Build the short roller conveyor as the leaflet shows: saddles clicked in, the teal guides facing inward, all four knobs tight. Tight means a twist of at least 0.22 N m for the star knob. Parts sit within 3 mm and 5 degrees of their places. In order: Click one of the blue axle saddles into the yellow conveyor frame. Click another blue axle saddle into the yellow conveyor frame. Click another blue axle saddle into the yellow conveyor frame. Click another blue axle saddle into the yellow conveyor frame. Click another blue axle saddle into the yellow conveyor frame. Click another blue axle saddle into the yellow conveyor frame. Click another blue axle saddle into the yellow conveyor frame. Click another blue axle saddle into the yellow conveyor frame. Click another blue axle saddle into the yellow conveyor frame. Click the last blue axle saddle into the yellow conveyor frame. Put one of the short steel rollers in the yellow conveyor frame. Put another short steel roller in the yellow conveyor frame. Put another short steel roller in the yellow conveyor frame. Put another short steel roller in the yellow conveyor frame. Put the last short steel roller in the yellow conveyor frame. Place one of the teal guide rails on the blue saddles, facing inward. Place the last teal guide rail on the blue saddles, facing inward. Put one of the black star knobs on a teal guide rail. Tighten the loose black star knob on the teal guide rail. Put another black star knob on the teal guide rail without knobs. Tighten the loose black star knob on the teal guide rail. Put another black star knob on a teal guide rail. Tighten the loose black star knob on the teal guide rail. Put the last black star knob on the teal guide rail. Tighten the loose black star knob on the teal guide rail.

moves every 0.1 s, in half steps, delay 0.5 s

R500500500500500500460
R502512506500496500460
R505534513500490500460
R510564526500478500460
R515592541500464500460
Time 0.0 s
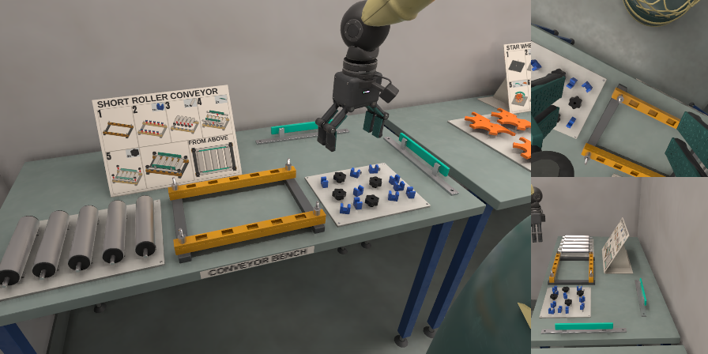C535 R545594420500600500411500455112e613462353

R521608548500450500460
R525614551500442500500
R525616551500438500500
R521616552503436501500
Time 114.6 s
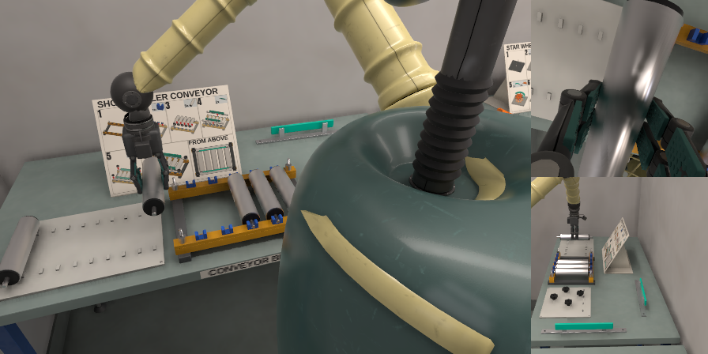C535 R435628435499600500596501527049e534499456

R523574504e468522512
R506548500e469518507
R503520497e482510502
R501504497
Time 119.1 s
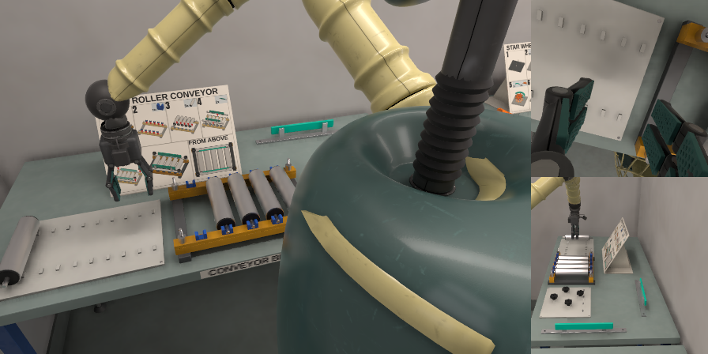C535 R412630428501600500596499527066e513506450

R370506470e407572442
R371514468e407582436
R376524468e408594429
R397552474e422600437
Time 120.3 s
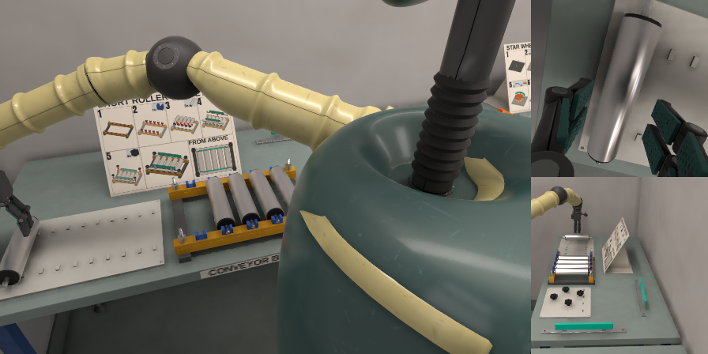C535 R343647409501600499596499527066e458554417

hold
R501500502
hold
hold
hold
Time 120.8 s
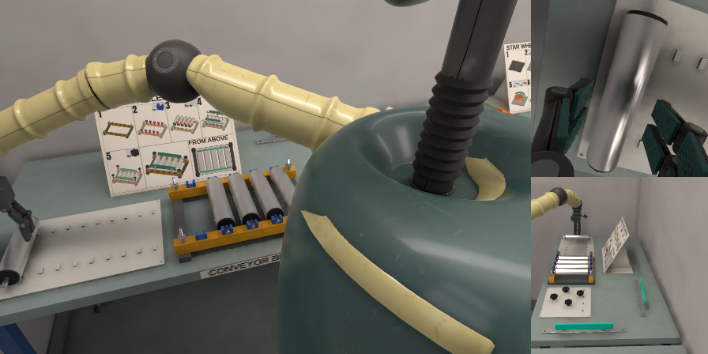C535 R343648409500600500596500527066e458554417

R502516499
R504534501
R503542501
R500540500
R501530497
R502516499500500500460
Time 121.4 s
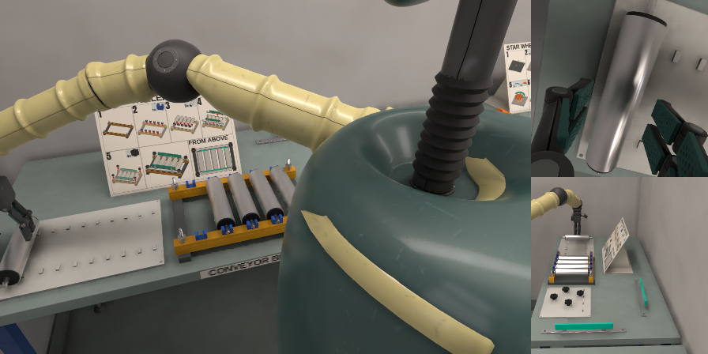C535 R343648409500600500596500527066e458555417

R500504500500500500460
R500502500500500500460
R500502500500500500490
R502496499500500500490
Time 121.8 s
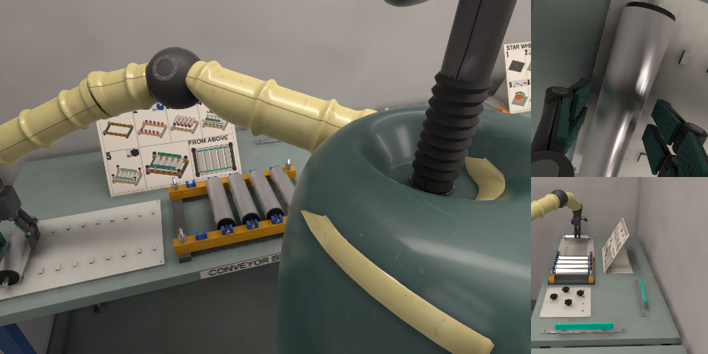C535 R344657409500600500596500527066e457559417

R500478500500500500490
R501450502
R505412502
R515386505e526430512
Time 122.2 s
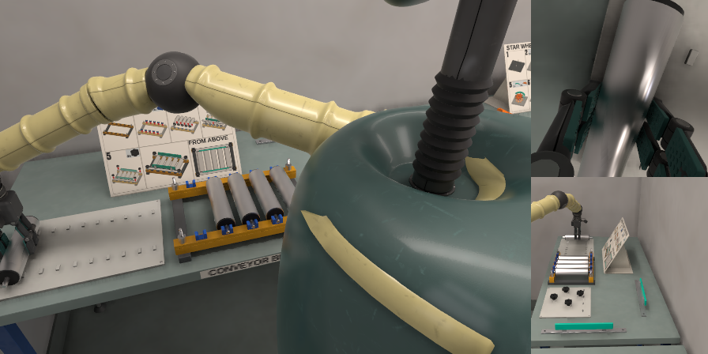C535 R344658409500600500596500527049e457560417

R540382511e544408529
R569394515e564394543
R598424524e580394556
R615456531e589406564
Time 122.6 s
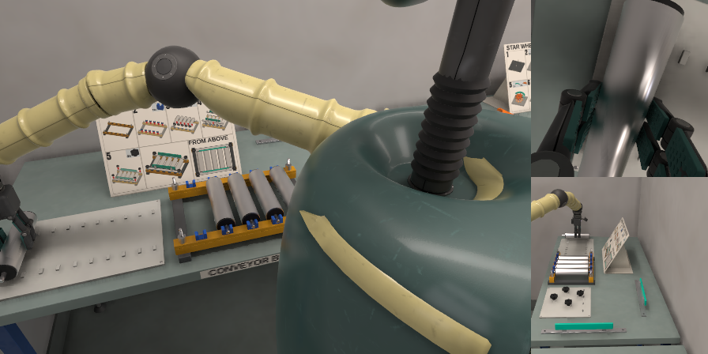C535 R344649409500600500596500527049e458554417

R624484532e591420565
R628498530e589432559
R630498530e592438554
R630496530e594444549
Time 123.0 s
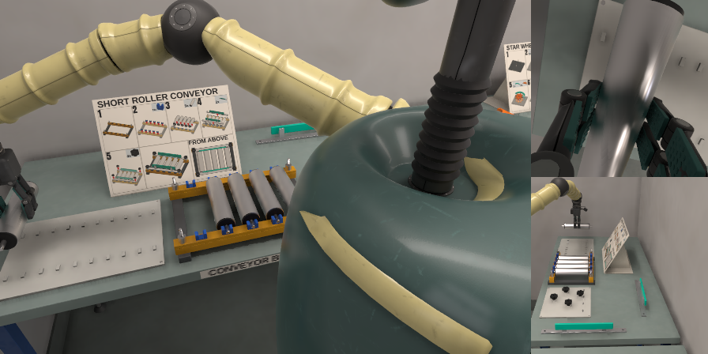C535 R358628413499600500596501527049e471532426

R630498531e595450544
R630498531e596454542
R630496536e598458541
R631496538e602464540
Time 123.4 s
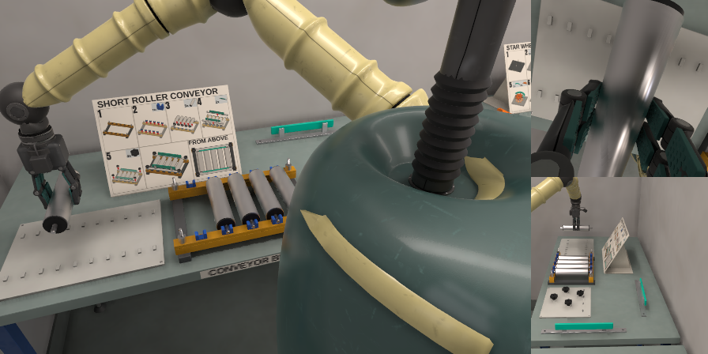C535 R384627420499600500596501527049e491516439

R630498536e604468535
R629502532e603474531
R624516532501502497500e593482528
R615536529
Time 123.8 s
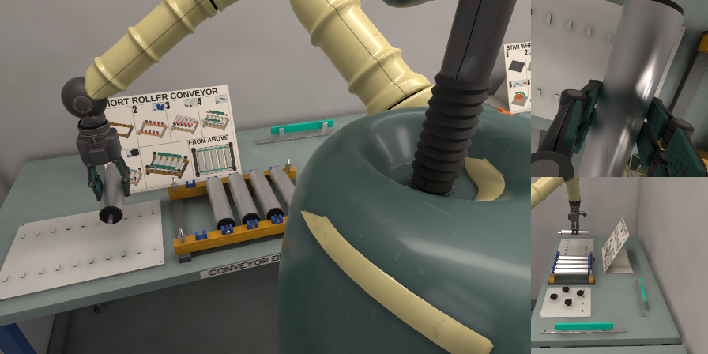C535 R412627428499600500596501527049e512505449

R577564519
R539582509
R512572504
R502546499
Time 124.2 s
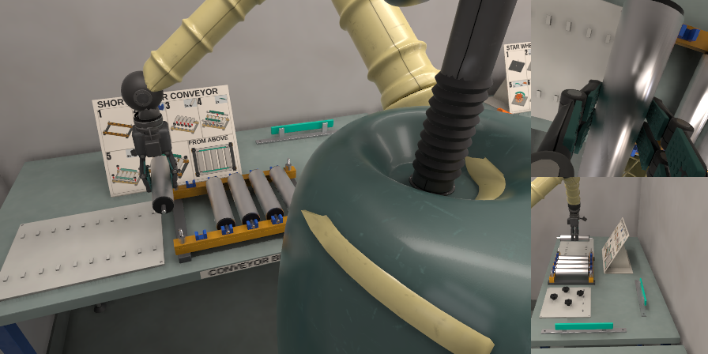C535 R439629436499600500596501527049e534500457

R504516499
R504502499
hold
hold
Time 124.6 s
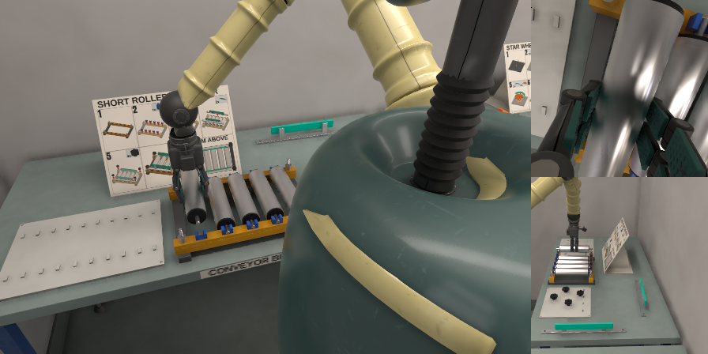C535 R450645439500600500597500526049e534503460

hold
hold
R499496496
R499496496
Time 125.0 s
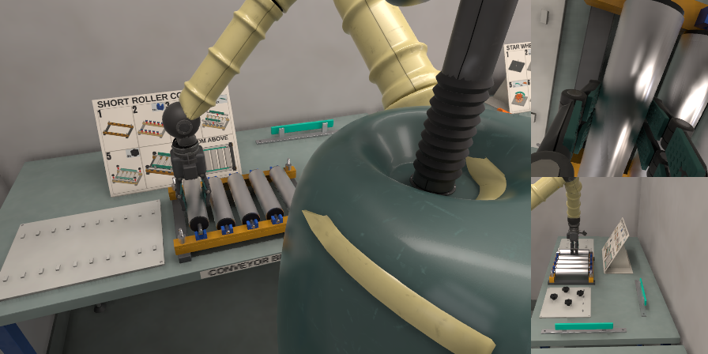C535 R450647439500600500597500526049e532504460

hold
hold
R502502499
R502510499499498503500
R502518499
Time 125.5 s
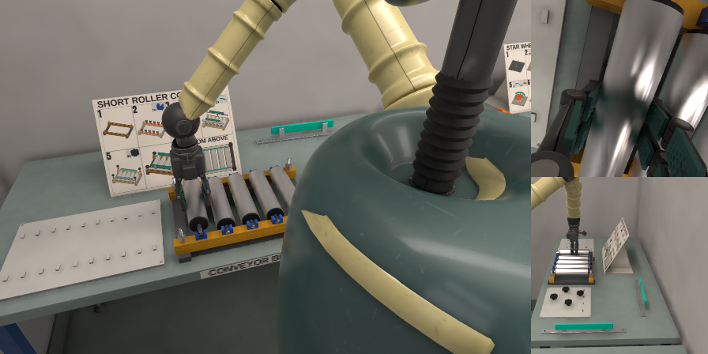C535 R450647439500600500597500526049e532504460

R502520499500500500500
R502516499
R502512499e493510505
R500506500
hold
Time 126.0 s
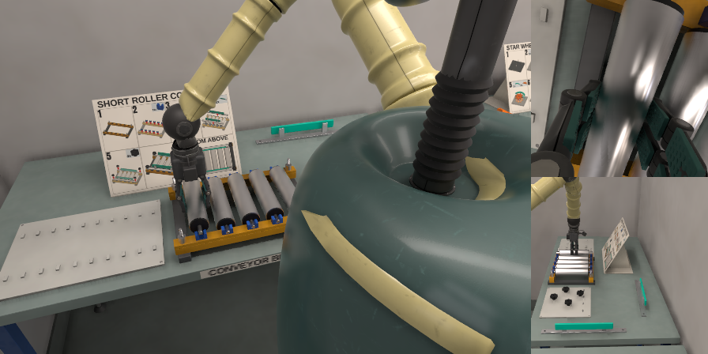C535 R450649439499600500596501527049e531505461

hold
hold
hold
hold
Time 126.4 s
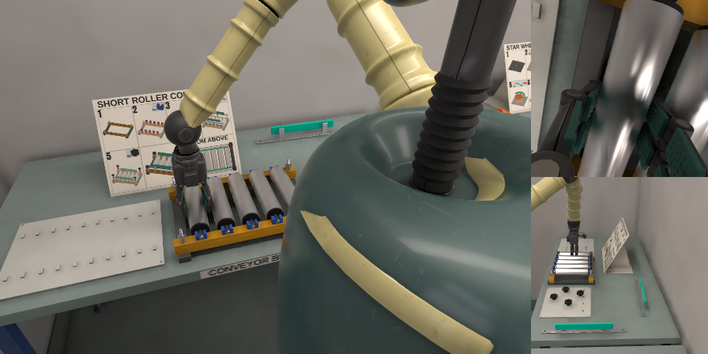C535 R450652439500600500596500527049e529507461

hold
hold
hold
R502504499
R502504499500500500514
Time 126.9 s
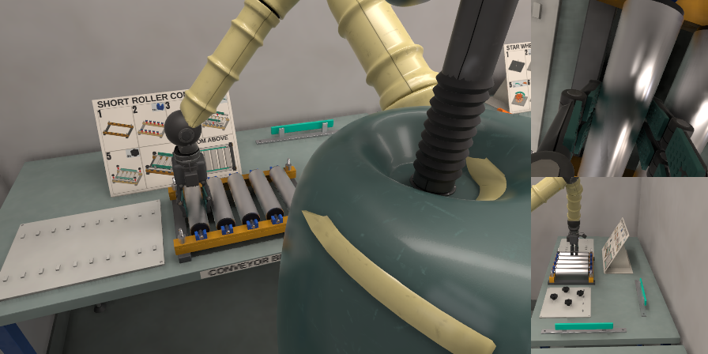C535 R450652439499600500596501527049e530507461

R502504499500500500506
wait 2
R502496499
R500474500
R500448500
R500416500
R501394497
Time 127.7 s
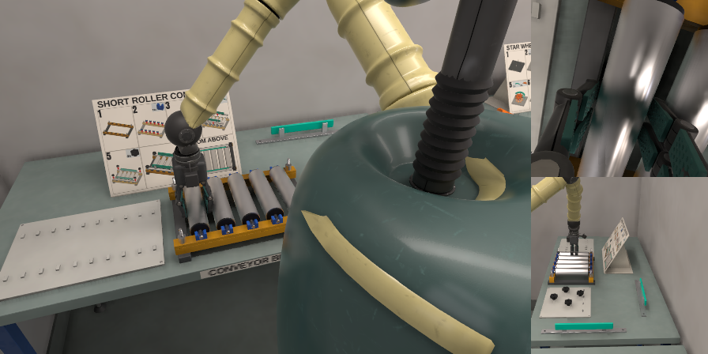C535 R450653439499600500596501527055e529507461

R499398496e558466490
R499420496e542478493
R497456499e521488494
R497486499499500498500e506498498
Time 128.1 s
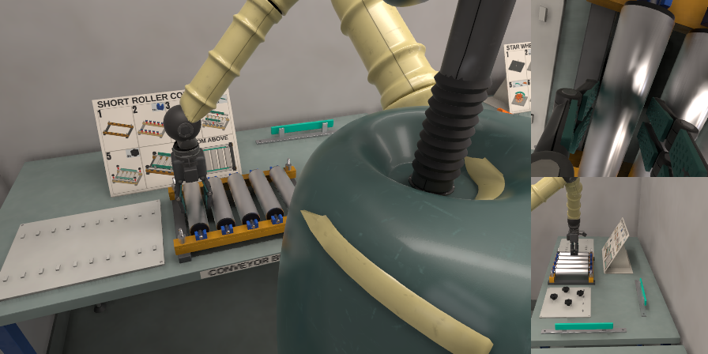C535 R451645439499600500596501527055e536502460

Re498502501
R500500500
hold
hold
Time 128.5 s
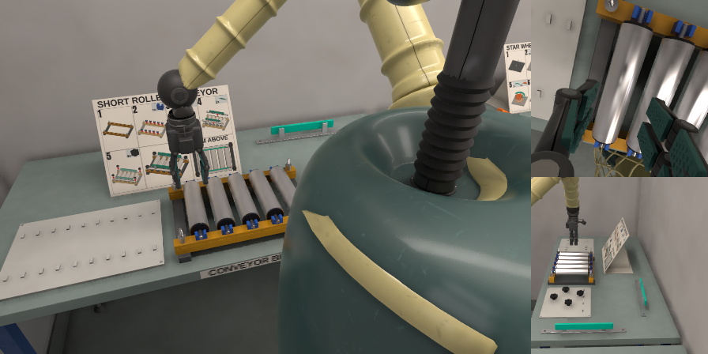C535 R451626439499600500596501527055e546496458

B500500496
B499500487
B497500473
R504498501 B496500459
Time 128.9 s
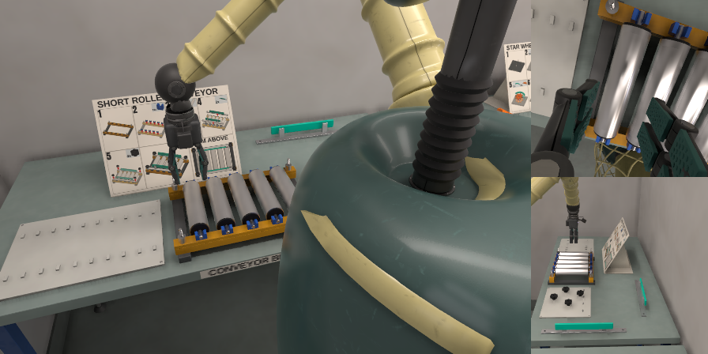C535 R450625439500600500596500527055e546496458

B495500447
B494500438
B493500432
R502498499 B493501427
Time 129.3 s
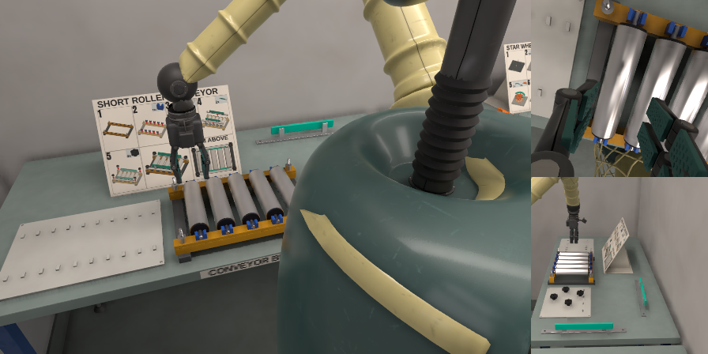C535 R454625441500600500597500524055e552496458

B493501426
B493501430
B494500435
B495500443
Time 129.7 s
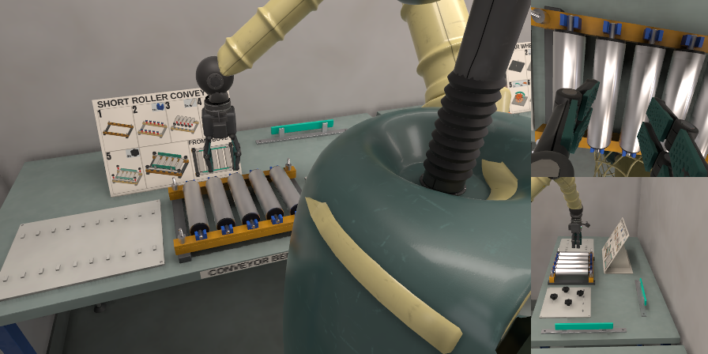C535 R478625454500600500600500508055e579496453

B495500453
B496500466
R496500499 B498500480
hold
